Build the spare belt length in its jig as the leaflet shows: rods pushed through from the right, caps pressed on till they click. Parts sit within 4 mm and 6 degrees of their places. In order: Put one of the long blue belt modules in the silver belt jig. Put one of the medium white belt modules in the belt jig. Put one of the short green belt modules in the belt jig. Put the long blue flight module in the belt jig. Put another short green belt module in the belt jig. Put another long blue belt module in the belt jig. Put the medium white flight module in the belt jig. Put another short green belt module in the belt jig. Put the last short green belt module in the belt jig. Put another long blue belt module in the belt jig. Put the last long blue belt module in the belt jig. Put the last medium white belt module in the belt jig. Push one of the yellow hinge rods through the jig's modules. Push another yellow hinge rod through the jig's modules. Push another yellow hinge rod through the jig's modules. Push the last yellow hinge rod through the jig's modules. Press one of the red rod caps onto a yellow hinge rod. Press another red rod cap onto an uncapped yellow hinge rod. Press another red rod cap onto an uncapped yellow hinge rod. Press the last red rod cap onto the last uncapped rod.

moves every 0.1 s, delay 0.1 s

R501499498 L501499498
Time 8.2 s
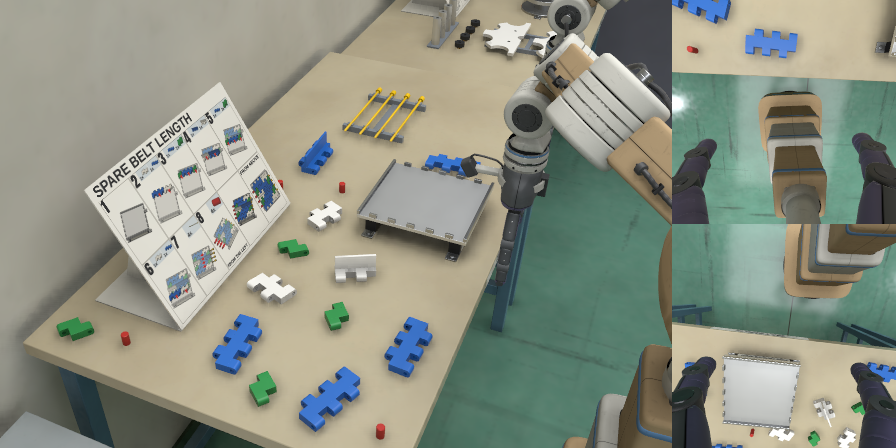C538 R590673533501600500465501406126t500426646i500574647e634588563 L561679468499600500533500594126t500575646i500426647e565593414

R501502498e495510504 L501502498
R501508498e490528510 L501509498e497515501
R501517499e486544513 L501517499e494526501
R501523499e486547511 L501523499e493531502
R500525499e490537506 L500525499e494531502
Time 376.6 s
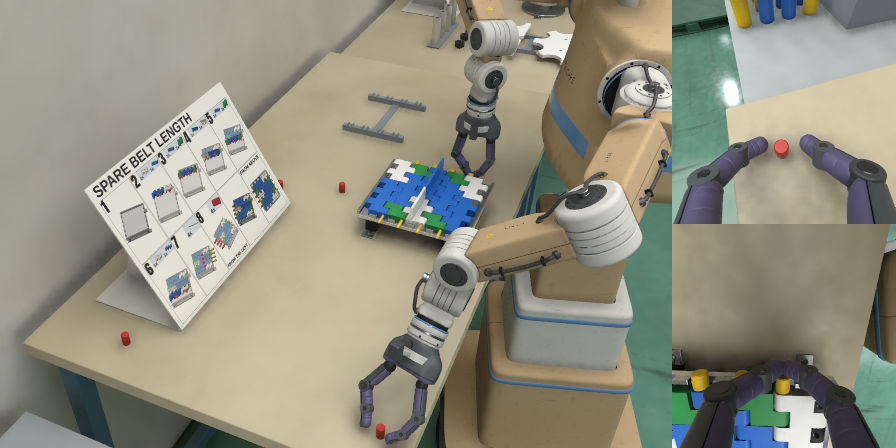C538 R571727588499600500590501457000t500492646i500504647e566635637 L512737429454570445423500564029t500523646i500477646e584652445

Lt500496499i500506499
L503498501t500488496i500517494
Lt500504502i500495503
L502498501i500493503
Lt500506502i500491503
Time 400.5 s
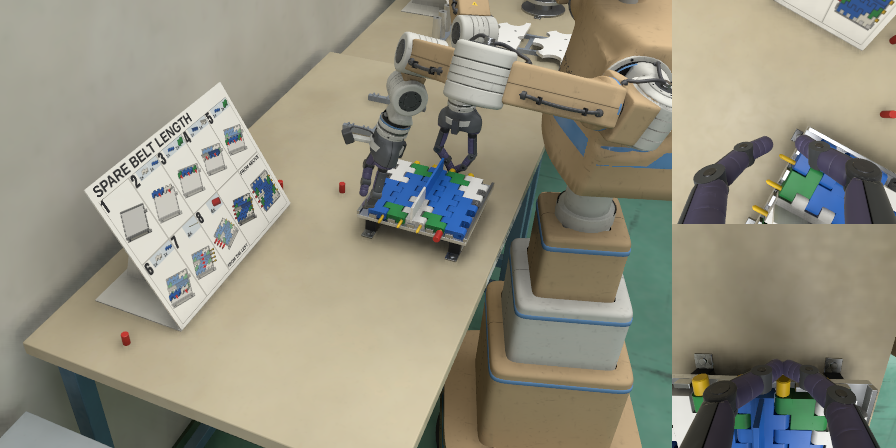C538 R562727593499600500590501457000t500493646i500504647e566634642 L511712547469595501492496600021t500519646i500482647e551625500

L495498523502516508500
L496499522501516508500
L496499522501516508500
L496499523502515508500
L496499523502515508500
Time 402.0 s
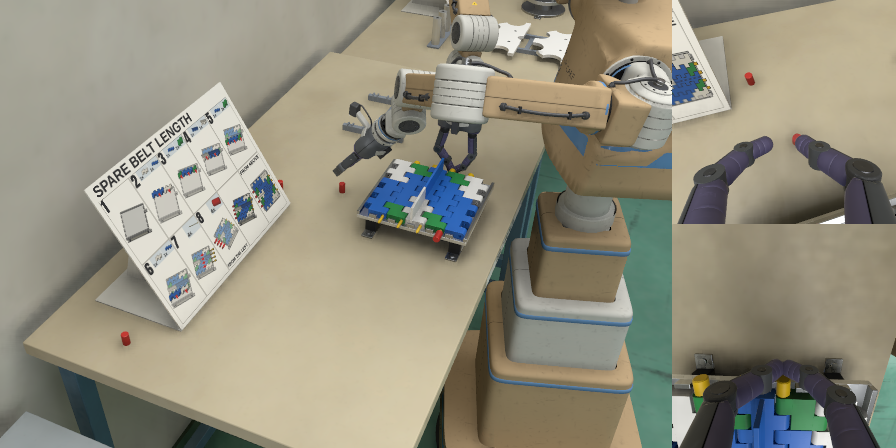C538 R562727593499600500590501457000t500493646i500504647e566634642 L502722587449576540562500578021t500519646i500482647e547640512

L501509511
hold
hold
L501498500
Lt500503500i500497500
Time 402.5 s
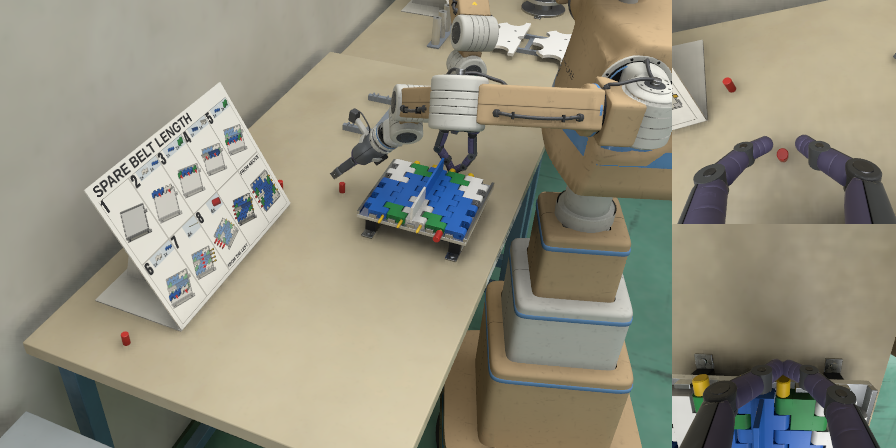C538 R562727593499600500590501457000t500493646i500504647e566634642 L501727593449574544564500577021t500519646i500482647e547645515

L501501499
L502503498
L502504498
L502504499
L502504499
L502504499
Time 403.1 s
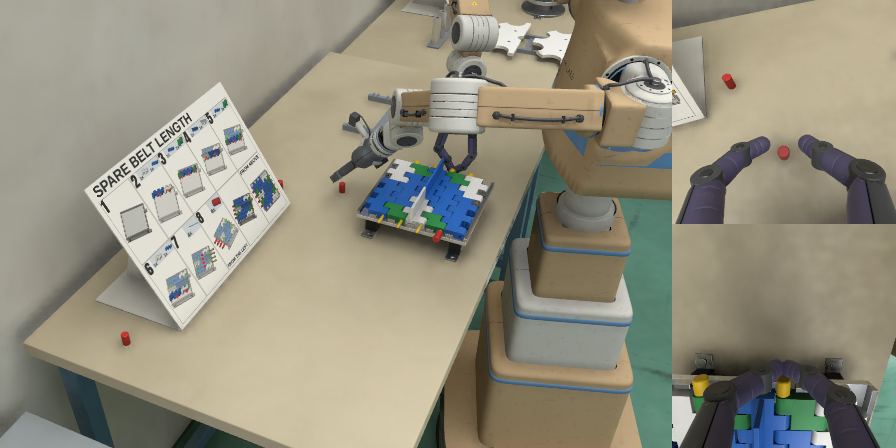C538 R562727593499600499590500457000t500493646i500504647e566634642 L501729592449574544564499577026t500522646i500479647e547647515

L502505499
L501505500
L501505500
L501505500
L501505500
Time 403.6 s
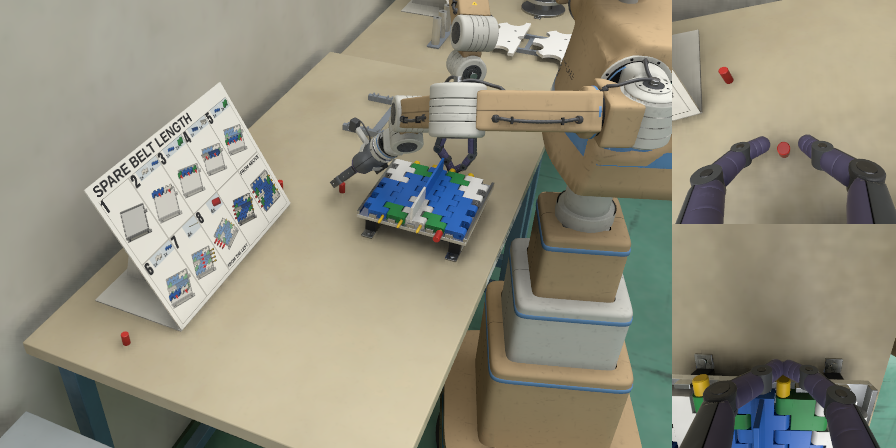C538 R562727593499600499590500457000t500493646i500504647e566634642 L502732592449574544564500577026t500522646i500479647e547649515

L501504501
L501504502
L501504501
L501504500
L501502500
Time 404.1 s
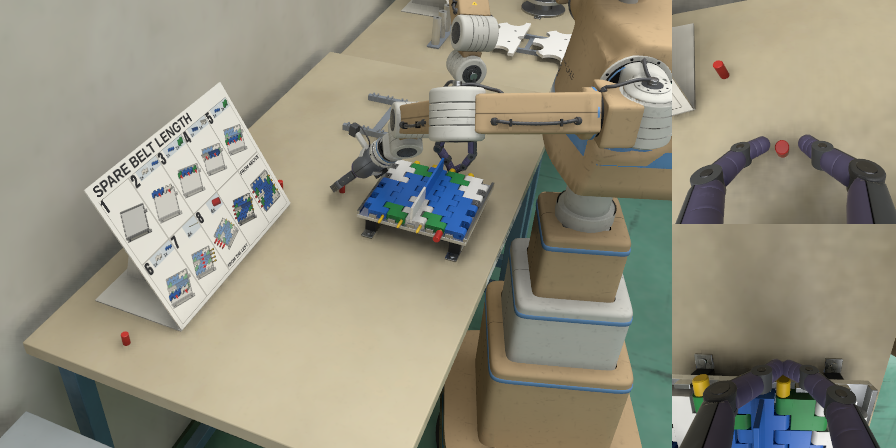C538 R562727593499600499590500457000t500493646i500504647e566634642 L502736592449574544564499577026t500522646i500479647e547651516

L502501500
hold
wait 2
Lt500499500i500504499
L500499499t500493498i500512496
Lt500498500i500504499
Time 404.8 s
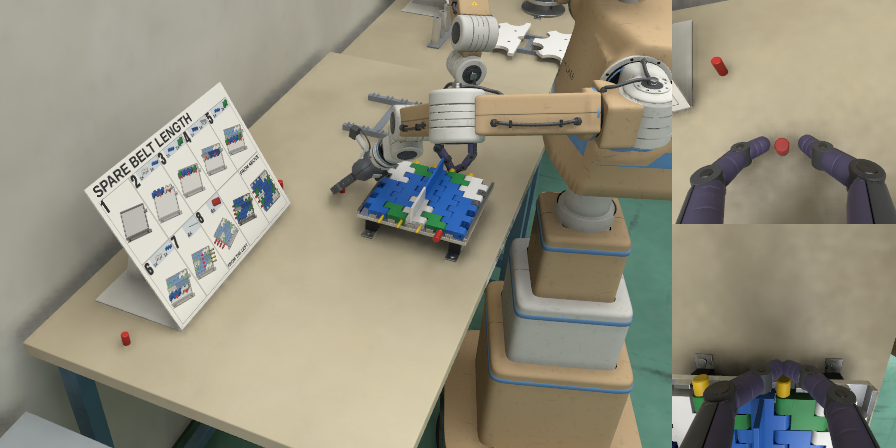C538 R562727593499600499590500457000t500493646i500504647e566634642 L502737592449574544564500577026t500522646i500479647e547652516

L501499499t500492497i500511496
Lt500500501i500500501
Lt500501501i500495502
Lt500503502i500493503
hold
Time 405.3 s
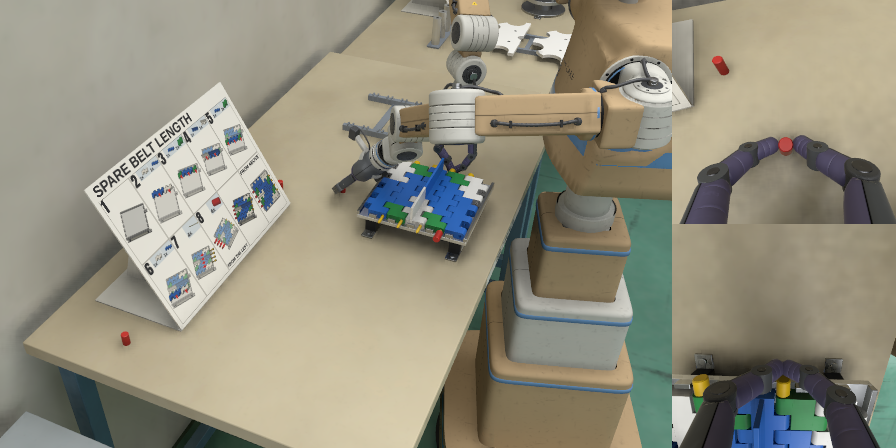C538 R562727593499600499590500457000t500493646i500504647e566634642 L502737592449574544564500577014t500517645i500486645e547652516

hold
hold
L502499500
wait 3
L501498500t500494500i500506500
hold
Lt500494500i500506500
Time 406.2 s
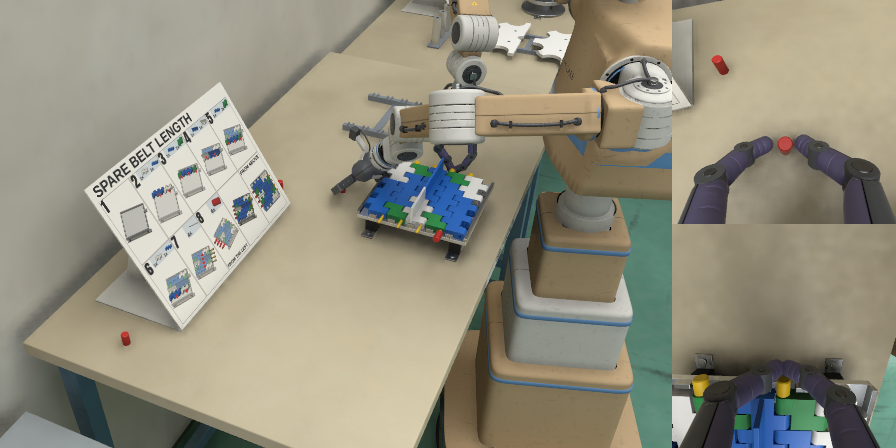C538 R562727593499600499590500457000t500493646i500504647e566634642 L502737592449574544564500577018t500518646i500482647e547652516

Lt500494500i500506500
Lt500496498i500506497
Lt500490495i500516492
Lt500485492i500525487
Lt500483492i500525487
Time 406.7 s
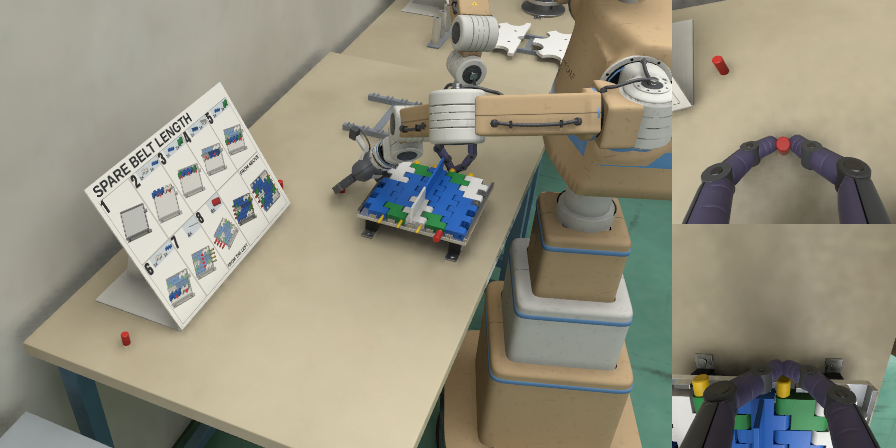C538 R562727593499600500590500457000t500493646i500504647e566634642 L502737592448574544564500577008t500512646i500487647e547652516

Lt500483492
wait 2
L501495499
L501492499
L501487499
L501483500
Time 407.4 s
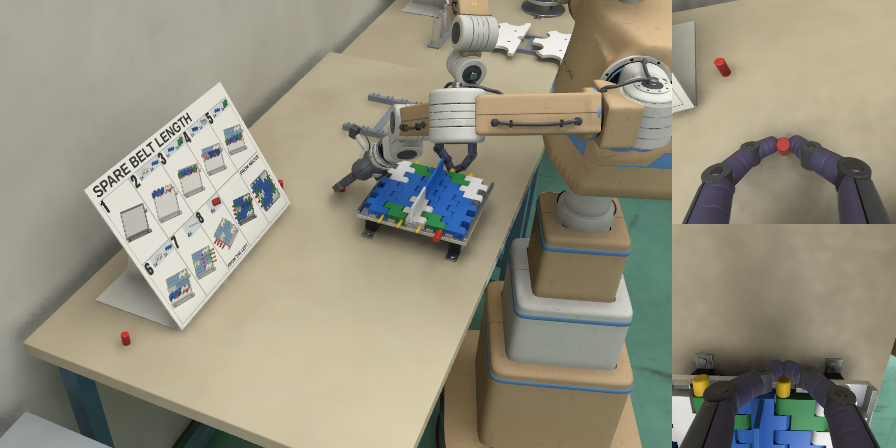C538 R562727593499600499590500457000t500493646i500504647e566634642 L502736591448574544564500577007t500512646i500488646e547651515

L501478500
L502477500
L502484499
hold
hold
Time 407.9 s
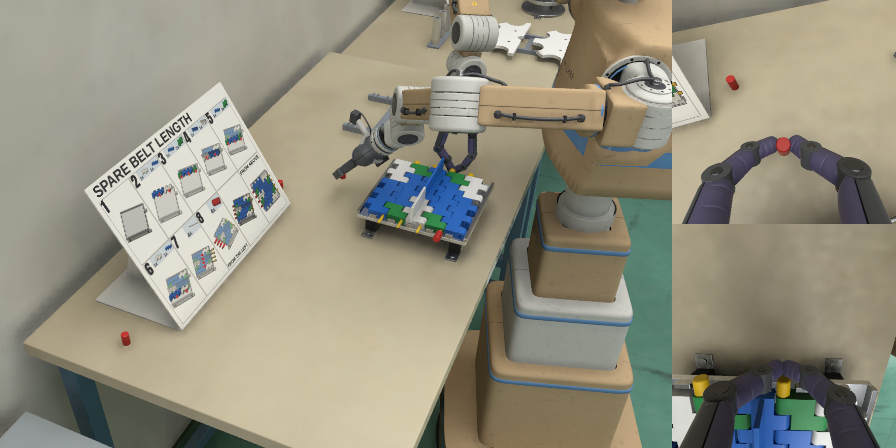C538 R562727593499600499590500457000t500493646i500504647e566634642 L502727591448574544564500577007t500512646i500488646e547645514

hold
L502489494499499499500
L503480485498497498500
L504471474497496496500
L505469467496495495500
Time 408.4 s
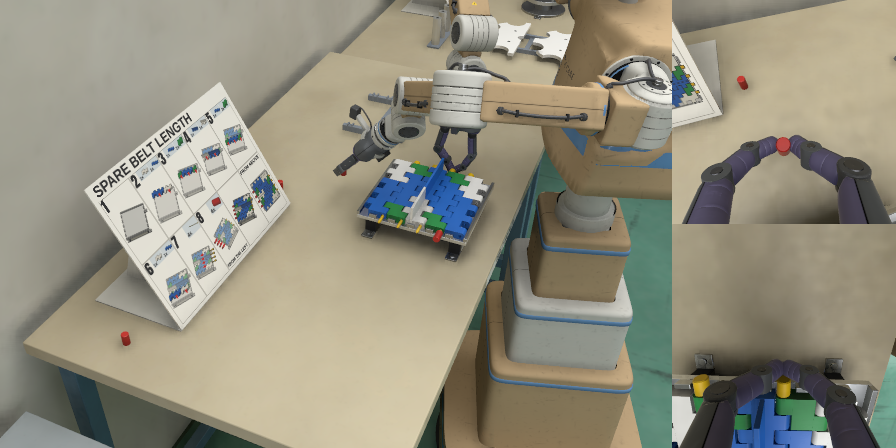C538 R562727593499600499590500457000t500493646i500504647e566634642 L502722587449575541562500578007t500512646i500488646e547641511

L506473465496493494500
L506481466497490493500
L506488473498487492500
L505492479498485492500
L505495481498484492500
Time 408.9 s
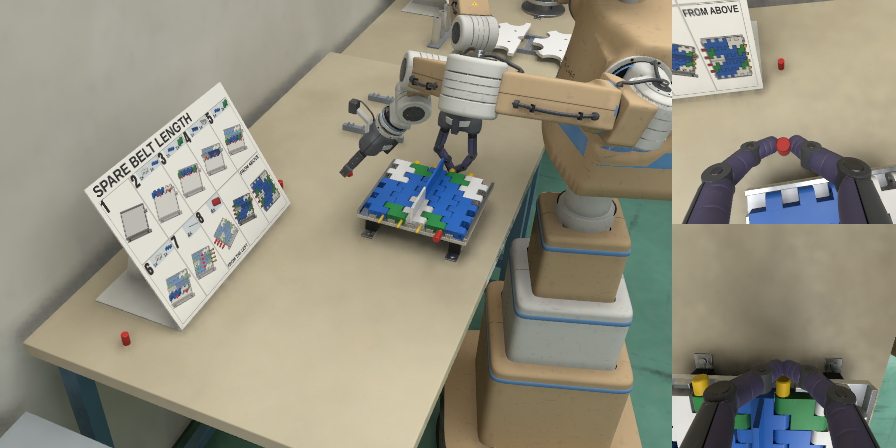C538 R562727593499600500590500457000t500493646i500504647e566634642 L505712570452583530548496587007t500512646i500488646e549631501

L505497480498484492500
L505498478498484492500
L505499477498484492500
L505499477498484492500
L505498478498484492500
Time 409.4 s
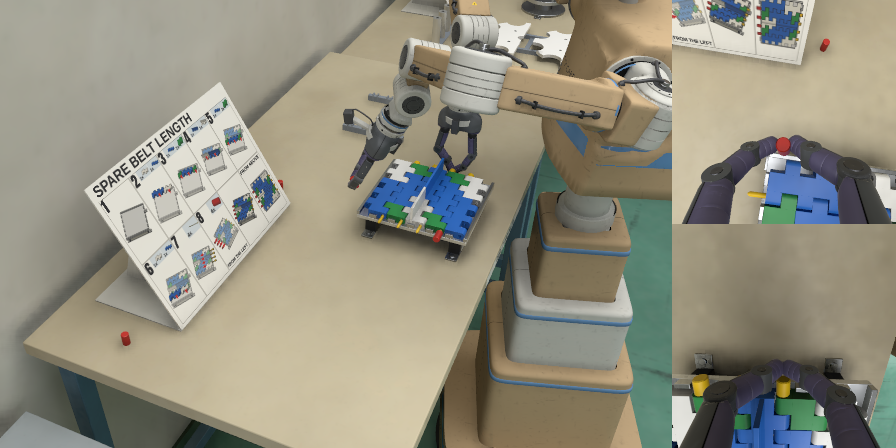C538 R562727593499600500590500457000t500493646i500504647e566634642 L506711559458590515521494598007t500512646i500488646e550628501

L504498478498484492500
L504498477499484492500
L506498478499484492500
L507498479498484492500
L507500480498484492500
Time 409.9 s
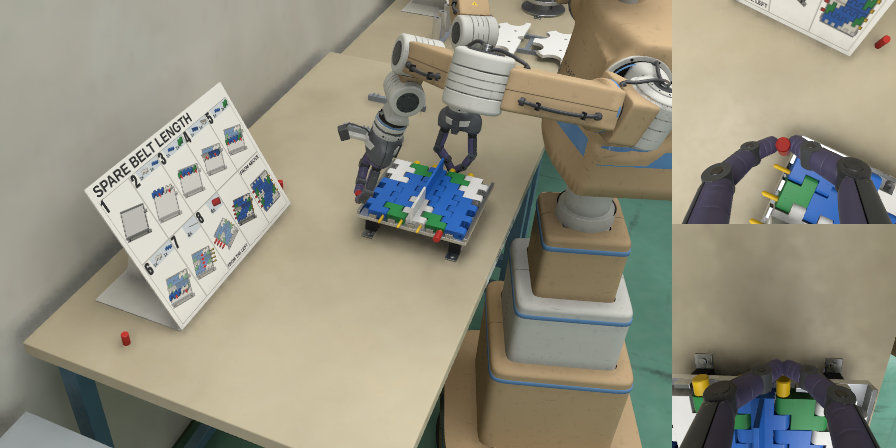C538 R562727593499600500590501457000t500493646i500504647e566634642 L508711547469595503492494599007t500512646i500488646e550627499

L508501480498485492500e501495501
L509502480499485492500e502493501
L509502482500485492500e501497498
L508503486504487491500e500505492
L506503490508489489500
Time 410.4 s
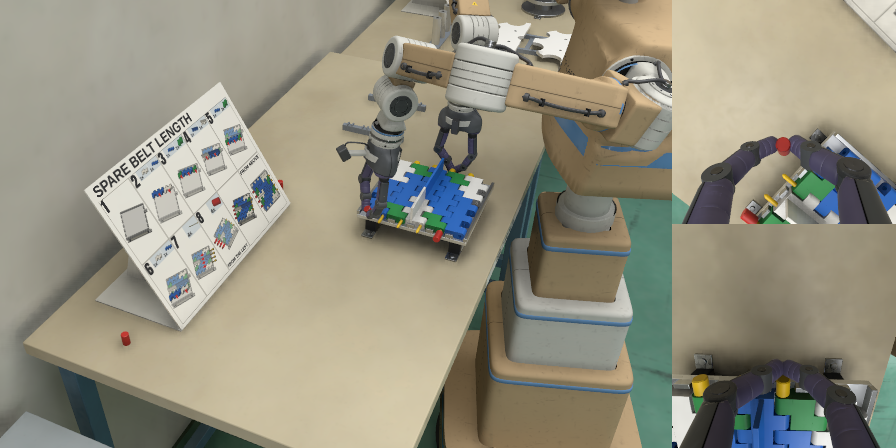C538 R562727593499600500590501457000t500493646i500504647e566634642 L512713536483598495465498594007t500512646i500488646e551625497

L506503492509490489500
L507503492509490489500
L508503492510490489500
L508504492510490489500
L508504493510490490500
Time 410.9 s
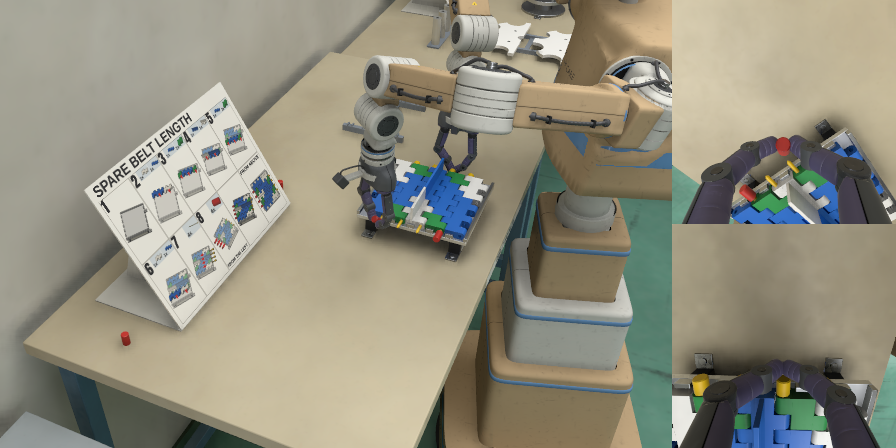C538 R562727593499600500590501457000t500493646i500504647e566634642 L515715532503599511447492584007t500512646i500488646e552629489

L508505493510490490500
L509505493510490489500
L509505493509490489500
R501499500 L510505493509490489500
L511505494510490490500
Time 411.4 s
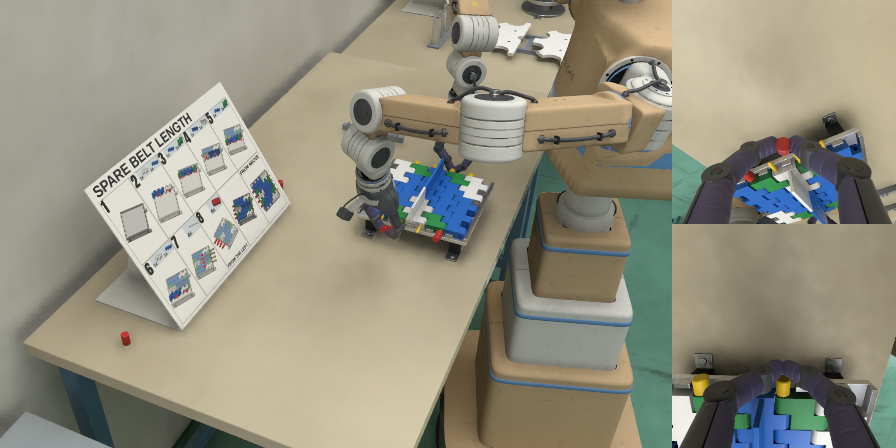C538 R562727593499600500590501457000t500493646i500504647e566634642 L519719528517594530431490572007t500512646i500488646e553636481

R501499499 L511505495510490490500
L510504495510490489500
L509504496510490489500
L509504496510490489500
R501498500 L509504497510490490500
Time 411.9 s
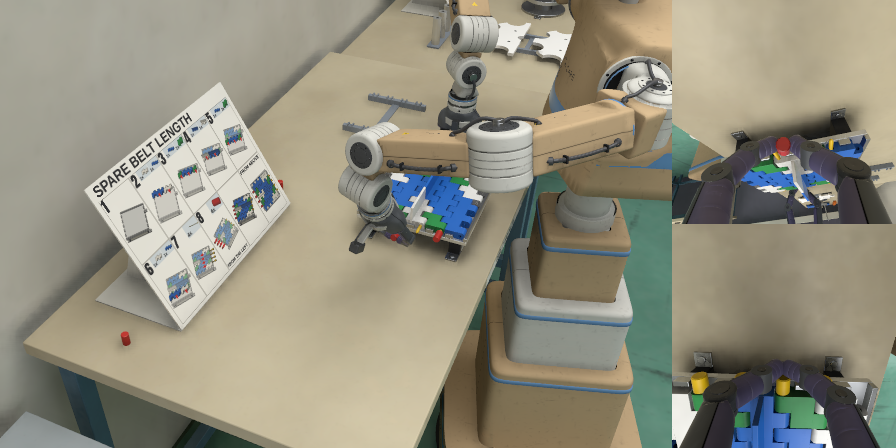C538 R562727593499600500590500457000t500493646i500504647e566634642 L524722525527582550418493557007t500512646i500488646e556643474

L509504497510490490500
L510505496509491490500
R502499500 L512507498508492491500
Rt500505498i500492497 L513508505505495495500
Rt500503499i500494498 L514508510
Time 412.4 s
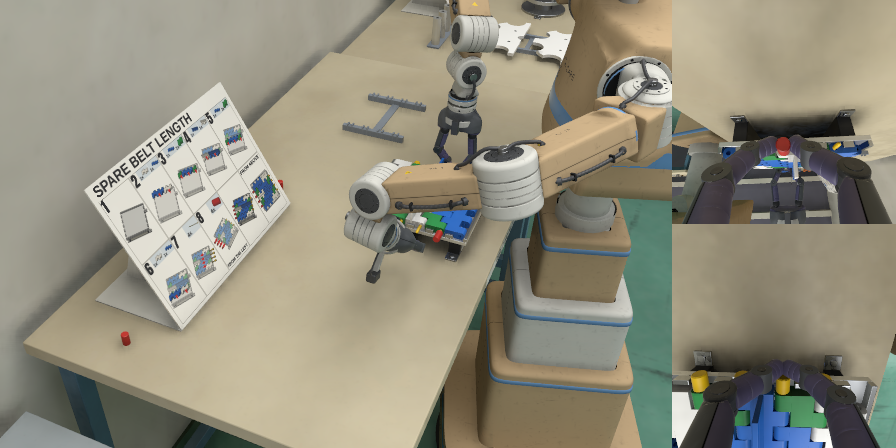C538 R562727592499600500590501457000t500492646i500504647e566634641 L528725524531568566409500542007t500512646i500488646e559651469

L510505510
L505501507
Ri500494497 L503499504
Rt500504498
Rt500505498i500493497
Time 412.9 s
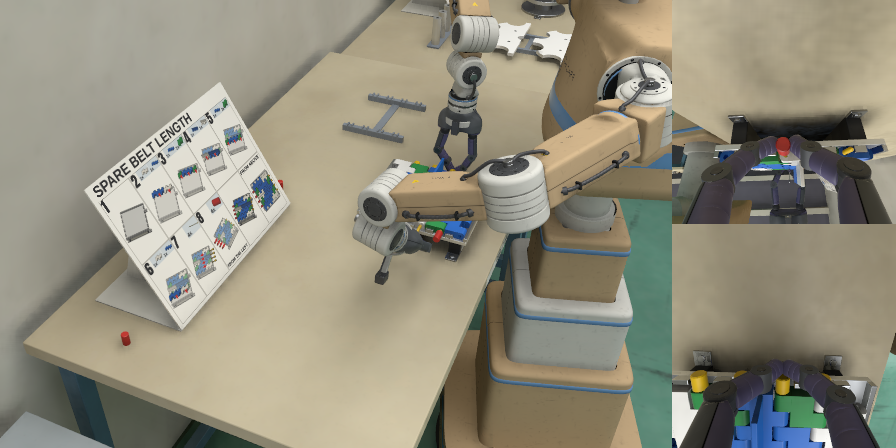C538 R562727592499600500590500457000t500492646i500505647e566634641 L531727527531568567409500542007t500512646i500488646e561654466

Ri500492496
Rt500504498i500494497
L502498503
R501499500 L502498506
L503498507
R501499500 L504499507
L504499507
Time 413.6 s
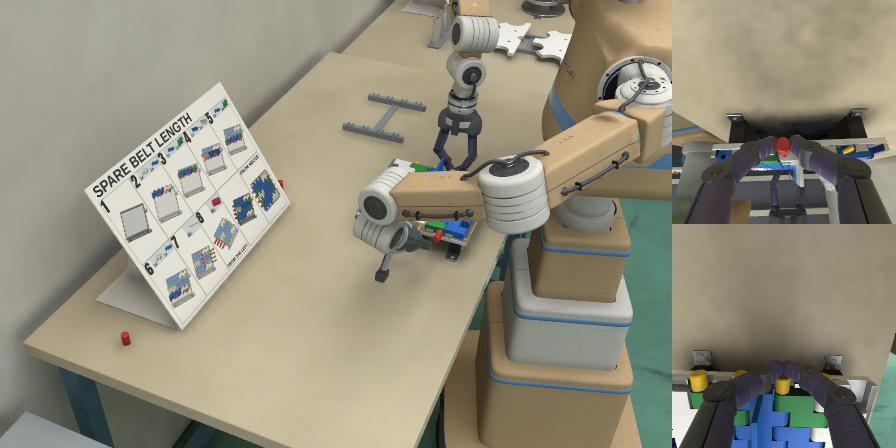C538 R562727592499600500590501457000t500492646i500505647e566634641 L532727529531568567409500542007t500512646i500488646e561655466

R501499499 L504498506
L503498504
R502498499 L502498503
Rt500505498i500493497
Ri500492497
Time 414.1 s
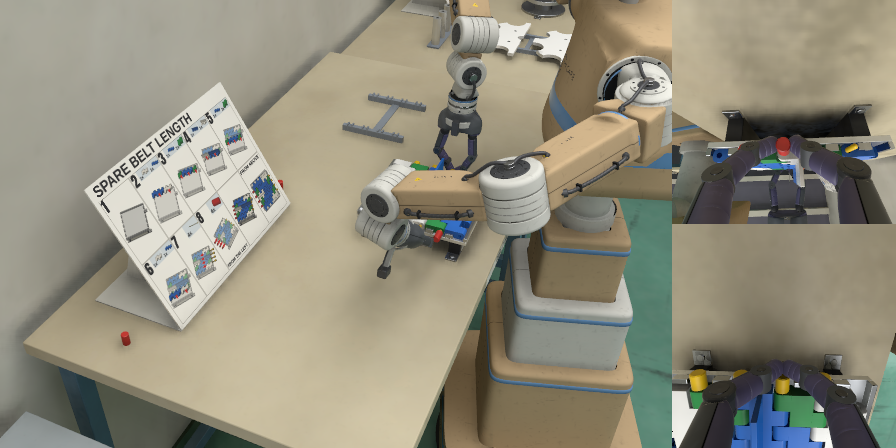C538 R562727592499600500590501457000t500492646i500505647e566634641 L532727531531568567409500542007t500512646i500488646e561655466

Rt500506498i500491496
Rt500507497i500490495
hold
Ri500490495
L503499501
hold
L503498502
hold
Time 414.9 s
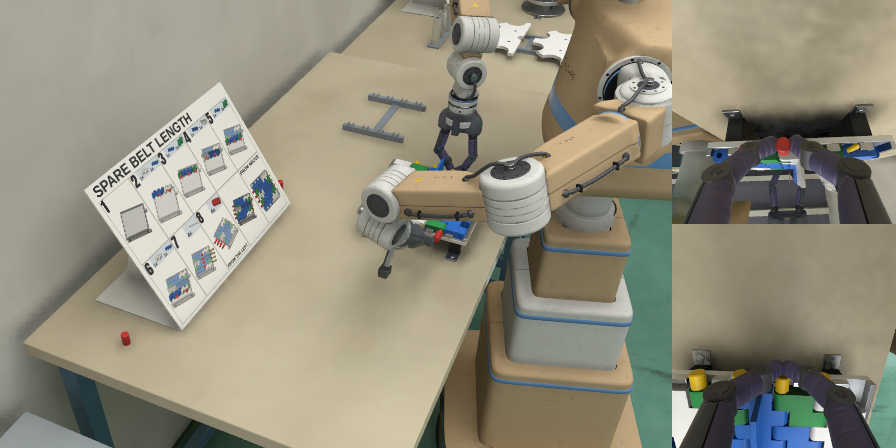C538 R562727592499600500590501457000t500492646i500504647e566634641 L533727531531568567409500542007t500512646i500488646e561655466

L502498503
hold
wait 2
L502499501
L502499502
L503499503
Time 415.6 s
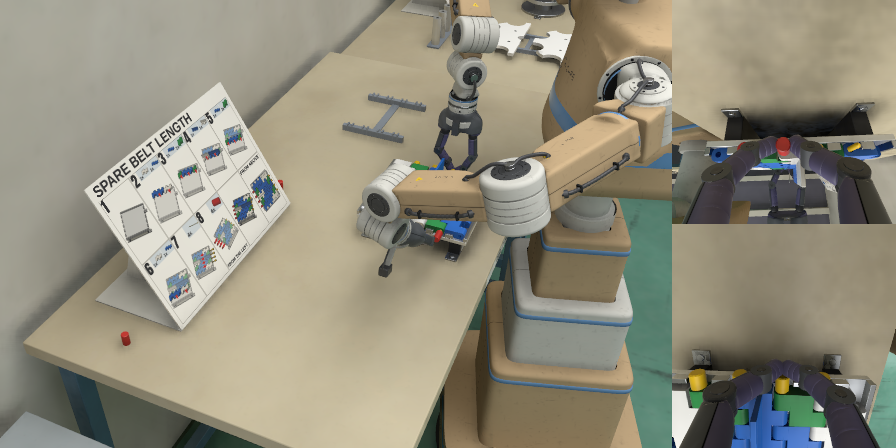C538 R562727592499600500590501457000t500492646i500504647e566634641 L533727532531568567409500542007t500512646i500488646e561656466

L503499505
L504499505
L504499505
L504499505
L504499505
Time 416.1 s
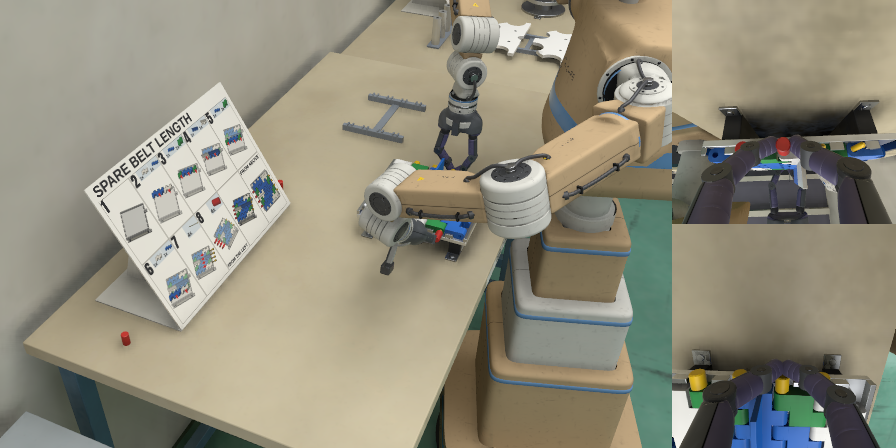C538 R562727592499600500590501457000t500492646i500504647e566634641 L534728534531568567409500542007t500512646i500488646e561656466

L504498505
L503498504
L502498503
hold
L502498502
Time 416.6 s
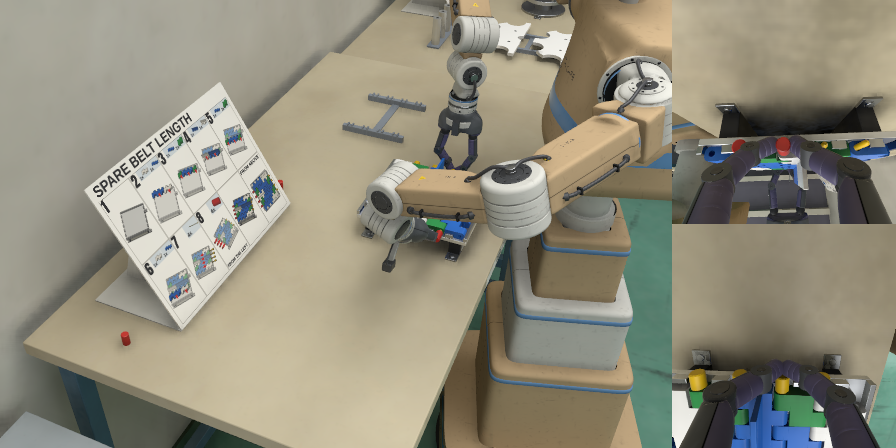C538 R562727592499600500590501457000t500492646i500504647e566634641 L535728535531568567409500542007t500512646i500488646e562657466

L503499503
L503499503
L502498503
L502498503
L502498503
hold
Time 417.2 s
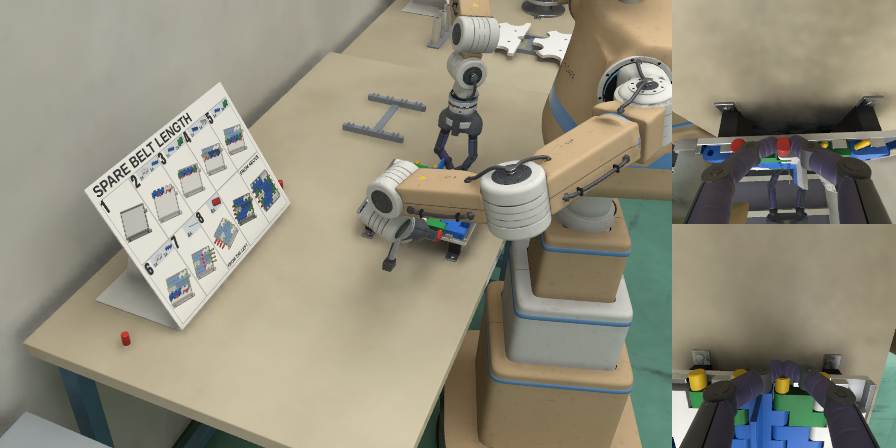C538 R562727592499600500590501457000t500492646i500504647e566634641 L535728536531568567409500541007t500512646i500488646e562657466

L502499504
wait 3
L502498502
L502498501i500524489
L502498500
L502498500
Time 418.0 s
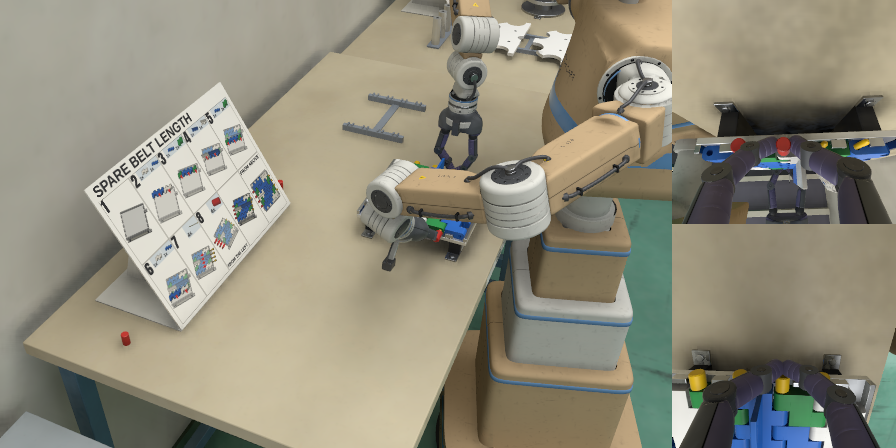C538 R562727592499600500590501457000t500492646i500504647e566634641 L535728536531568567409500541007t500512646i500488646e561657466

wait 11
L501499501
L501499500
hold
hold
L501498501
hold
hold
hold
hold
L501499500
hold
hold
R501499501
hold
hold
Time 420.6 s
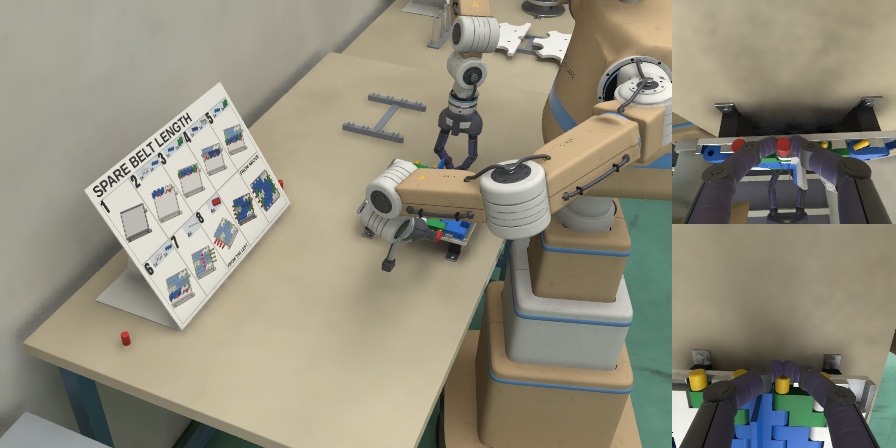C538 R562727592499600500590501457000t500492646i500504647e566634641 L535728535531568567409500542007t500512646i500488647e561657466

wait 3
Lt500489495i500516493
L502498501t500497499i500504499
Lt500502500i500499500
Lt500504500i500497500
L501498501t500506500i500494500
Lt500505500
Lt500503500i500495500
Li500496500
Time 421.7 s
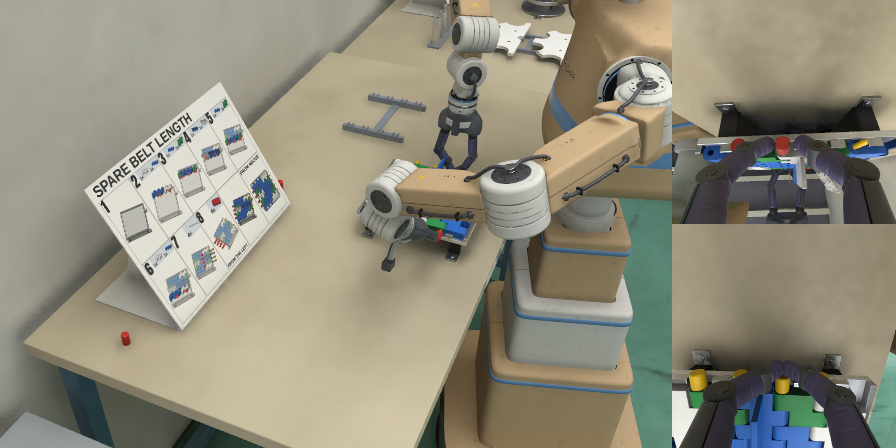C538 R562727592499600500590500457000t500492646i500504647e566634641 L535727535531568567409500542019t500519646i500483647e561657466

hold
Li500497500
hold
hold
Li500499500
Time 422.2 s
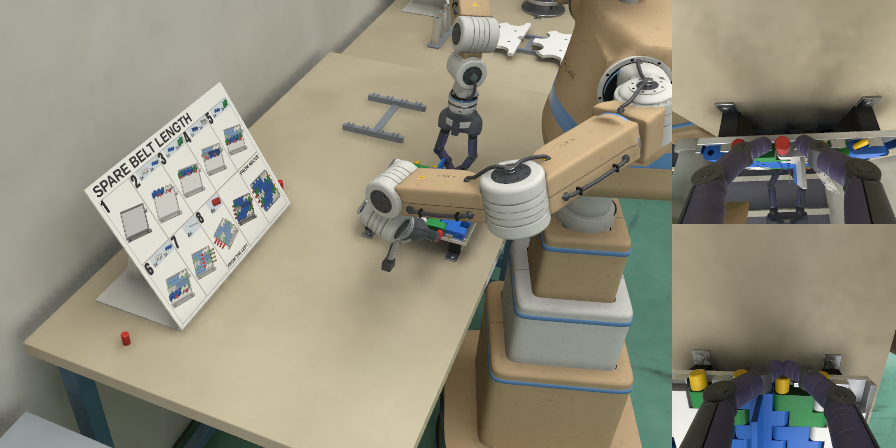C538 R562727592499600500590501457000t500492646i500504647e566634641 L535727535531568567409500542022t500519646i500480646e561657466

hold
hold
R502498502 L498493494i500501500
R503498504 L495487487
R503498506 L493483486497503503500
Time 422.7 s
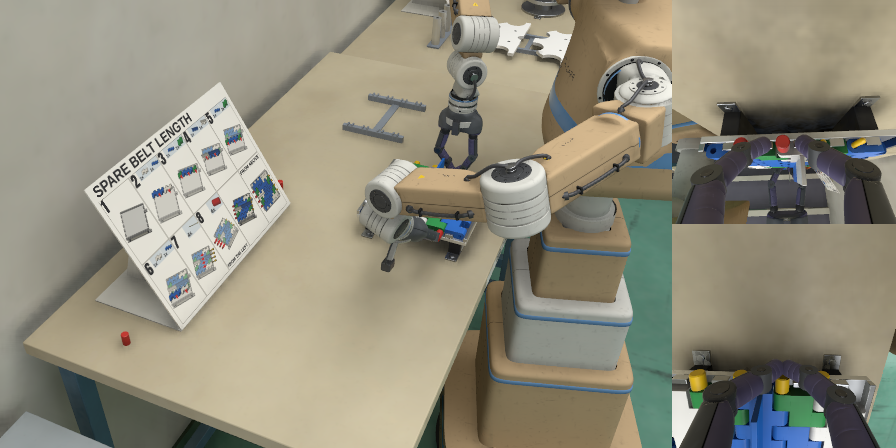C538 R562727592499600499590500457000t500492646i500504647e566634641 L534726534531568567409500541022t500519646i500480646e561656466

R504499507i500491496 L494484490494506506500i500501500
R504499508i500490495 L496486495492508509500
R504499507 L498489499491509510500
R504499506 L499490500490510510500
R503499505 L499490500490510510500
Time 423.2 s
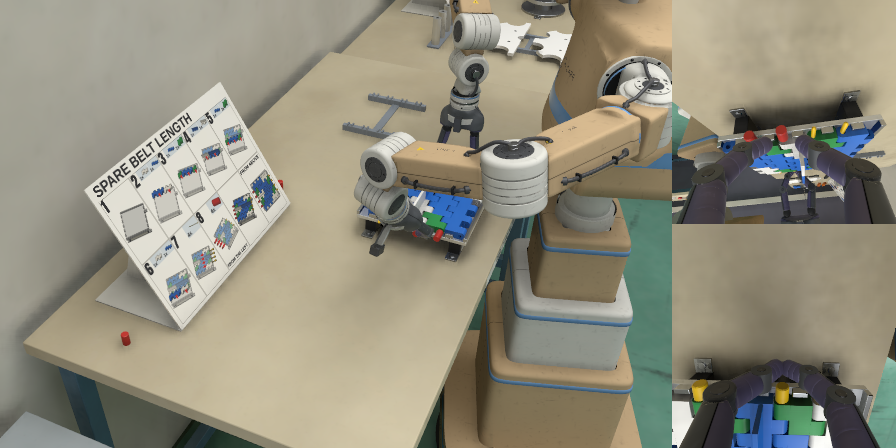C538 R563727595499600499590500457000t500492646i500504647e566634644 L531720529529577557414495551021t500519646i500481646e560648467

L499490501490510510500
L500491502490510510500
R502499501 L499490502490510511500
L499490502490510511500e495481512
L499490501490510511500e496478513
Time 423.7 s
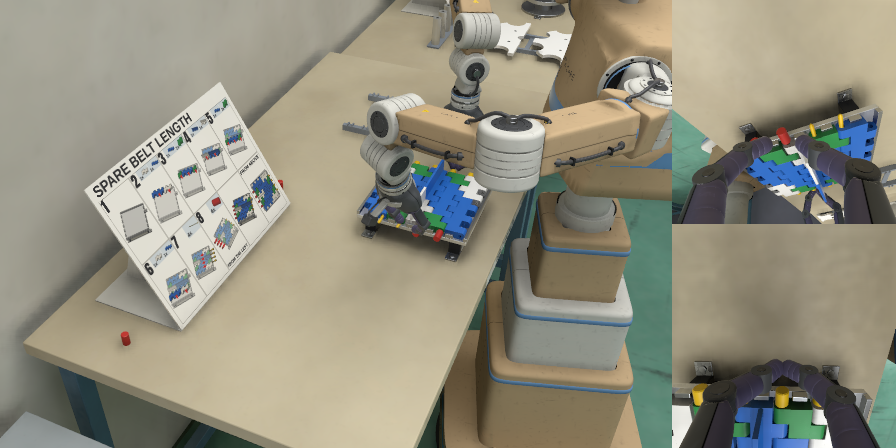C538 R564727596499600500590500457000t500492646i500504647e566634645 L529716529520591536427490568021t500519646i500481646e558640471

R501499501 L499490501490510510500
L499491501490510510500
L499490501490510511500e497482514
L500490501490510511500e499479514
L500490501490510510500e499480515
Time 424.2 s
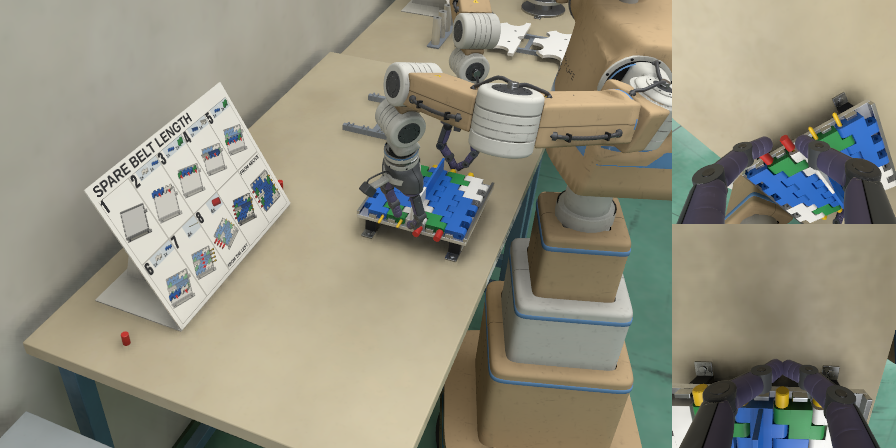C538 R564727596499600500590500457000t500492646i500504647e566634645 L528712529507598516443491581021t500519646i500481646e556630476

L500490501490510510500e498484515
L499490501490510510500e499483516
L499491501490509510500e500481517
L498491501491509510500e500483517
L499492501493508508500
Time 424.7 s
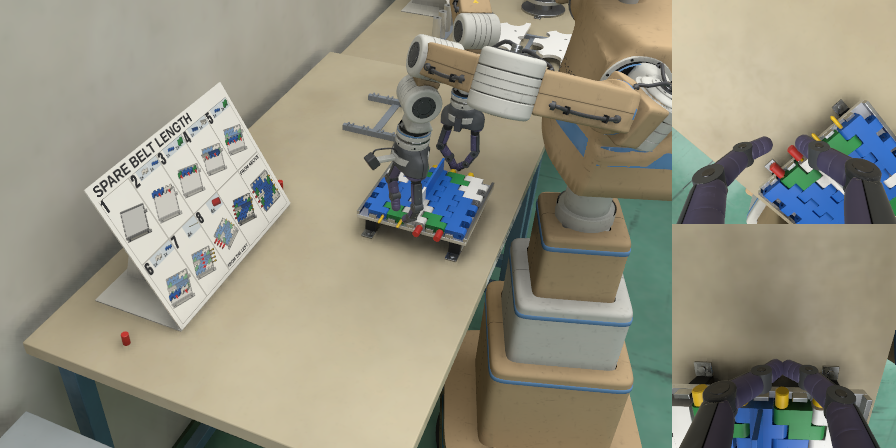C538 R564727596499600500590500457000t500492646i500504647e566634645 L526707529490600499459497591021t500519646i500481646e557620484

L500495500495506506500
L500496500497503503500
hold
hold
hold
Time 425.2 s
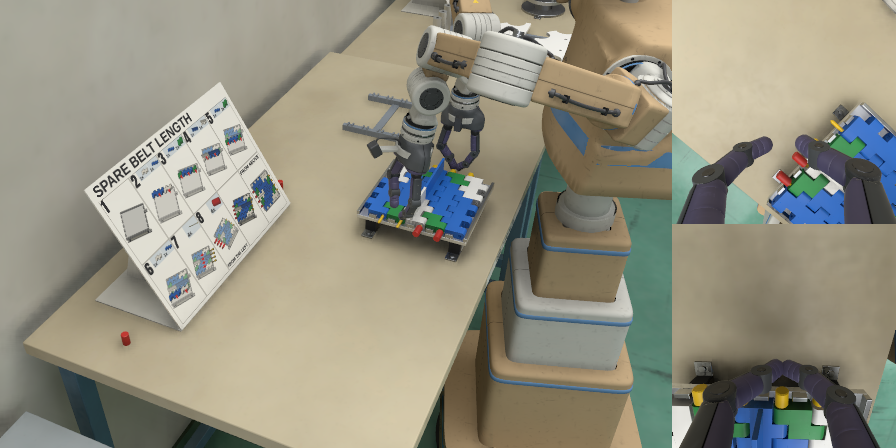C538 R564727596499600500590500457000t500492646i500504647e566634645 L525706528483598494466500594021t500519646i500481646e557616487

B500500496
L502499501 B500501485
B501502469
B502503452
B502504440
B502504432
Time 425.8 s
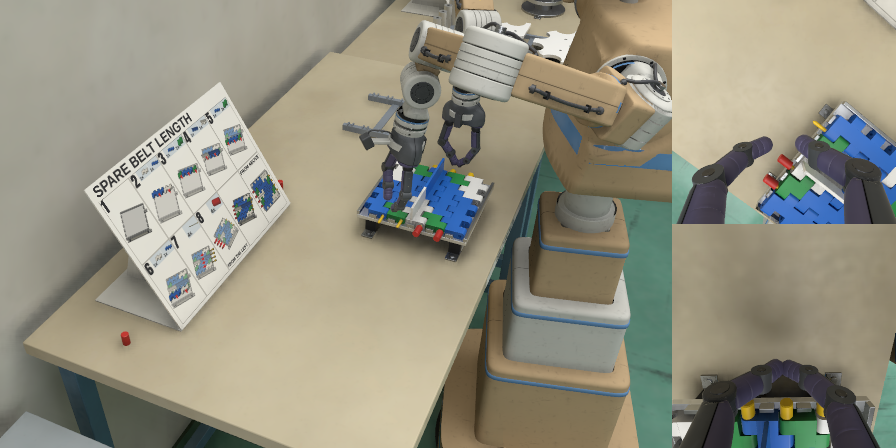C538 R565727601499600500586501450000t500492646i500504647e571634649 L521706537483598495474500596021t500519646i500481646e549617493

B502504429
B502505429
B502504436
B502503447
B501502461
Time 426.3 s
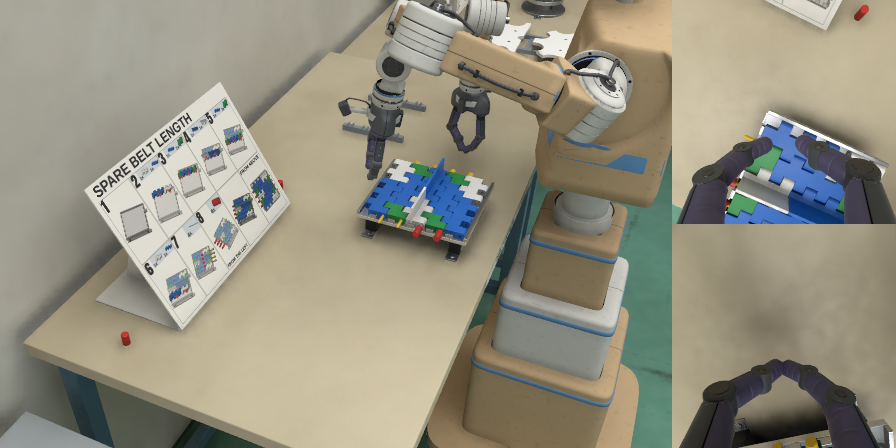C538 R571727615499600500572500430000t500492646i500504647e589634661 L513706563482598499498500600021t500519646i500481646e530617514

B500502477
hold
hold
hold
hold
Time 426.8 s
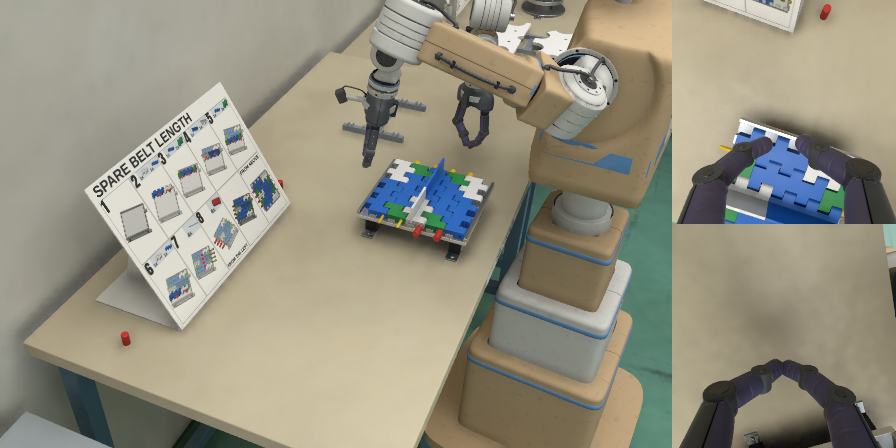C538 R574727619499600500566501425000t500492646i500504647e595634663 L512706572482598501505500600021t500519646i500481646e525616522

hold
R499499498498498502500 L497500506500499503500t500503500i500498500
R495499494495495504500 L491502512500497507500
R490499492492493506500 L484504519499496511500t500502500
R487499491490491507500 L479505523499495514500
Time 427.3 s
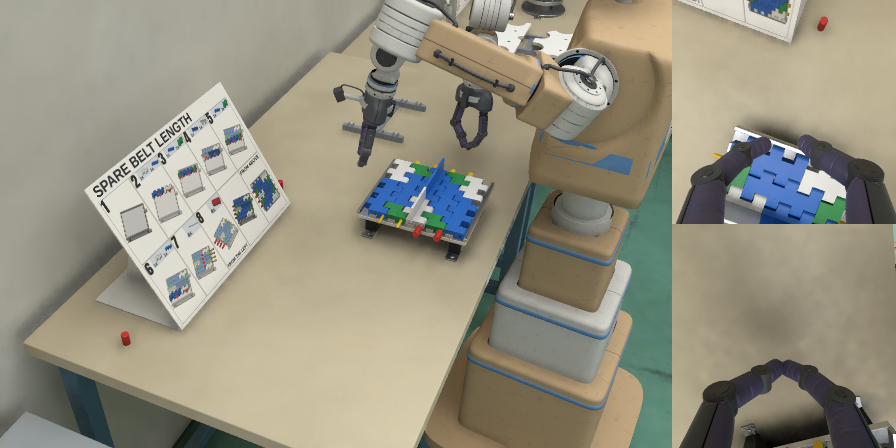C538 R572727617496600495569500428000t500492646i500504647e595635664 L509707575476597500503500600025t500522646i500480646e525617525

R486499489489490508500 L477506526499494516500
R487499488489490508500 L476506526500494516500
R487499488489490509500 L476506526500494516500
R487500488489490508500 L476506525500494516500
R487500488489490508500 L477507523500495516500
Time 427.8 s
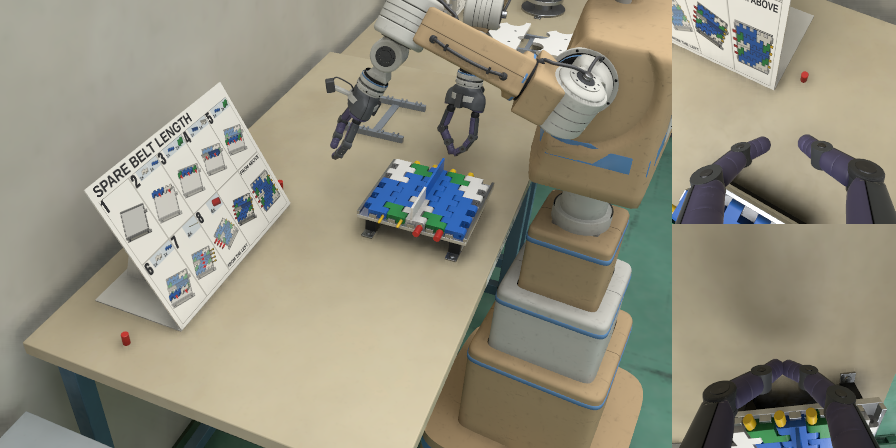C538 R564727611485596475581498442000t500492646i500504647e598639672 L496710588452588495492502600026t500522646i500479646e528621544

R487500488489490508500 L477509521500495516500
R488499489490491508500 L476513516499495514500
R489498489492493507500 L474518511499496512500
R490498488495496505500 L473523505500496509500
R492498487497498502500 L473527501500497507500
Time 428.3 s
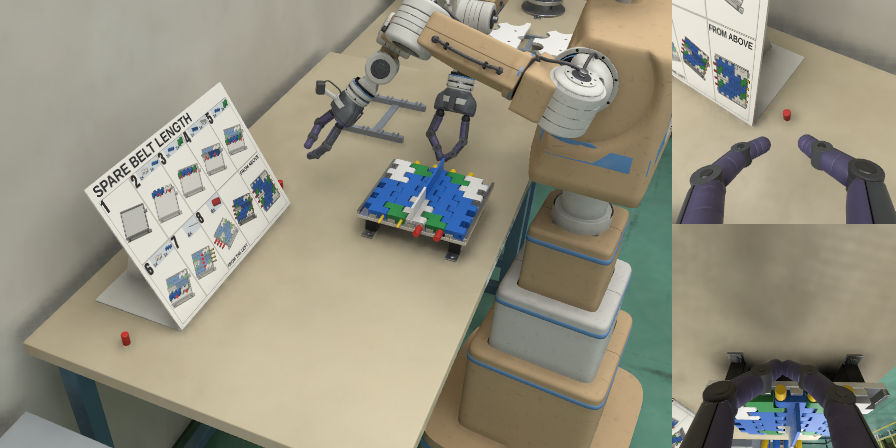C538 R557727605479588457590500455000t500492646i500504647e600646677 L482718597434575488483500599026t500522646i500479646e534633561

R496499491 L478523498500498505500
R500499496e498502498 L484516497500499504500e502529504
Re499498499 L492507498500499503500e500519500
hold
hold
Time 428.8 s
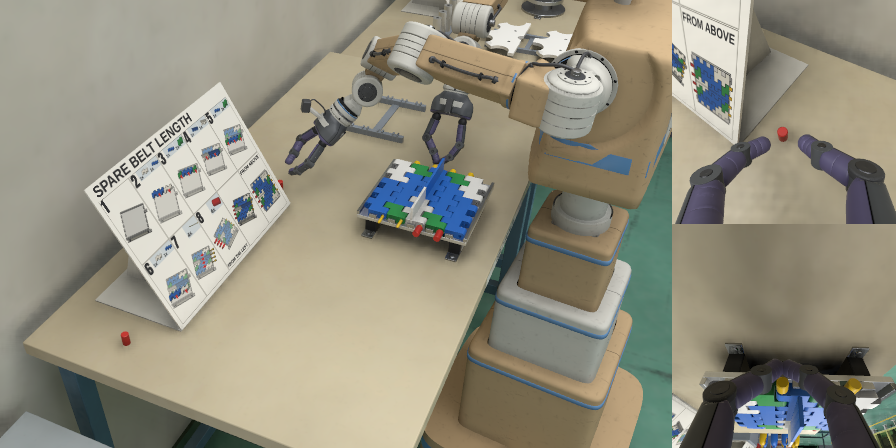C538 R555727602479587456590500456000t500492646i500504647e599647675 L473726597430570485479500598026t500522646i500479646e536647565

hold
hold
hold
L500500499t500497499i500503499
L499502498t500493498i500510497
L498503497t500497499i500504499
